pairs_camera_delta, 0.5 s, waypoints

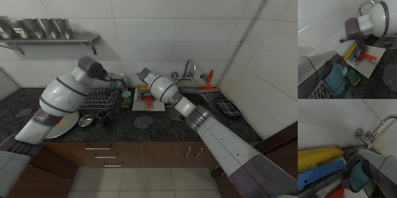R 52 -54 907, -3 74 67, 82 -37 44, 27, tips 21 35 153, 34 81 155, 9 84 155. L -208 -51 692, 0 74 67, -42 61 -68, 87, tips 22 -5 153, 30 -111 155, 6 -112 154. Base. Head 0 42. Camera 644, 0 -74 -67

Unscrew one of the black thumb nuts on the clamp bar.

R: position x=+0 y=+1 z=+0 rotation rx=+0.0 ry=+3.5 rz=+1.3 grip=-22 thumb thumb_x=+1 thumb_y=+10 thumb_z=-2 index index_x=-1 index_y=-6 index_z=-1 middle middle_x=+0 middle_y=-6 middle_z=-2 | L: position x=+1 y=+0 z=+0 grip=+1 thumb thumb_x=+1 thumb_y=+1 thumb_z=+0 index index_x=+0 index_y=+0 index_z=+0 middle middle_x=+0 middle_y=+1 middle_z=+0 | base forward=+0 left=+0 turn_left=+0.0
